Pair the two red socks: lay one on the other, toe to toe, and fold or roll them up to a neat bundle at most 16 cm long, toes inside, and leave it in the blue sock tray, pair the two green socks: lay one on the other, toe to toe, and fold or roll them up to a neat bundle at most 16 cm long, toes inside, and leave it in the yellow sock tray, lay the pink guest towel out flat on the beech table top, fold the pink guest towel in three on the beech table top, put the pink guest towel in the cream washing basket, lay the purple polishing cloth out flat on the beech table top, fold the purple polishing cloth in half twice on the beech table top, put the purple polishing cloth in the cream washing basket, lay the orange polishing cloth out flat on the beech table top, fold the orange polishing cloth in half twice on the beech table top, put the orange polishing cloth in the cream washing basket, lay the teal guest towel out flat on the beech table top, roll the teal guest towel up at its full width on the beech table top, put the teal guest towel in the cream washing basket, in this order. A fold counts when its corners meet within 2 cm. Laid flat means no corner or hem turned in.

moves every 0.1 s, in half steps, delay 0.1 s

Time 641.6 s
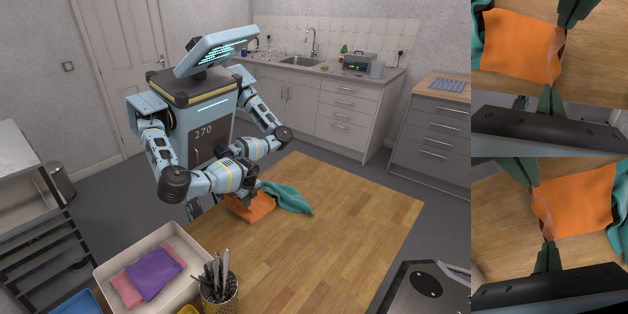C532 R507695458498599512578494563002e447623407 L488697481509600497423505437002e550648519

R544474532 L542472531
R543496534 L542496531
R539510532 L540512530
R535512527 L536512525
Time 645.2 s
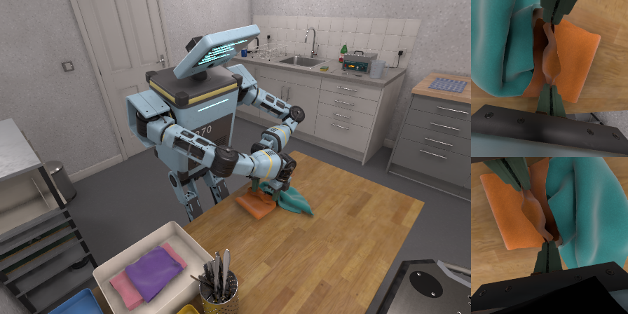C532 R540712482482598501573512568002e484633451 L517713500485597479427475436002e574643568

R508508507510502487500 L511502509489500512500
R508508507510502487500 L511504509488502514500
R509506505509502484500 L510504510488502514500
R509504505509502484500e485502478 L508502509489500512500
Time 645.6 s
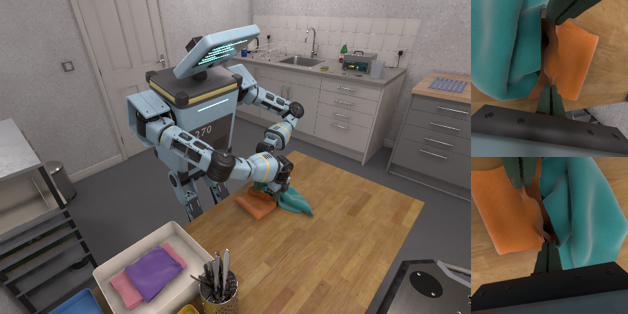C532 R541714483492599509574500567002e481635446 L519714502476593472430463439002e575640577

R505504503510502487500 L508502507490500510500
R503502502 L505500503493500508500
hold
hold
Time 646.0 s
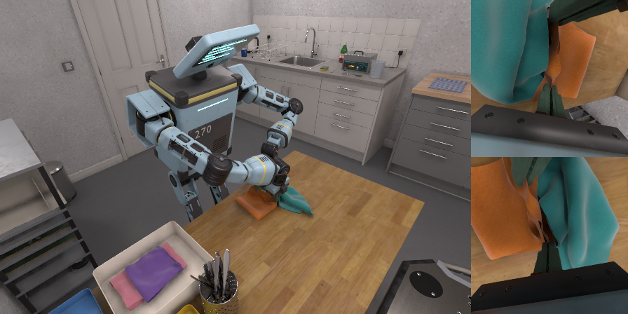C532 R543715484500599514575490566002e478636442 L520714503469588465433454442002e575638584

L500500500
hold
R500502500 L500502500501500498515
R500508500 L502504504512500495511
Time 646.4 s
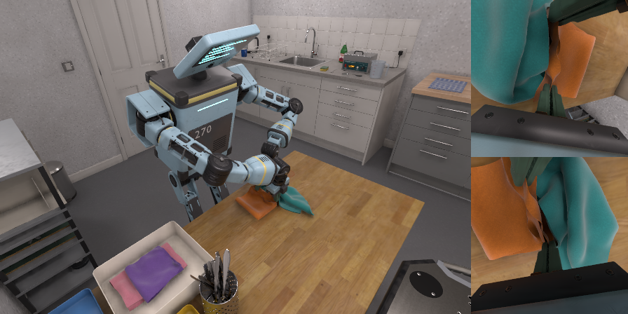C532 R543715484500599514575490566002e478636442 L520714503469588465433453442002e575638584

R500512500501500498515 L505506507524500491508e508500458
R500508500501500498507 L507506508526500483500
R498504499500500500503 L506504513526500476506
L505500519526500471500
